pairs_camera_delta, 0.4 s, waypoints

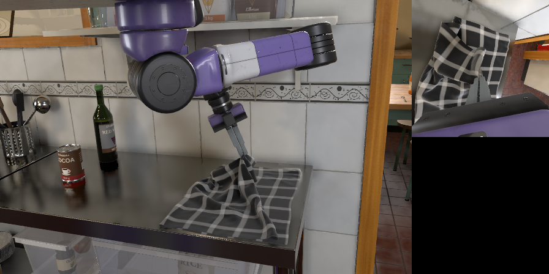R 115 45 1215, 41 88 23, 91 -42 -2, 2. Camera 1416, -5 -95 -30

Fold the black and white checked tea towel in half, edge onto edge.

position x=-37 y=+19 z=+14 rotation rx=+1.8 ry=-9.2 rz=+6.9 grip=+3
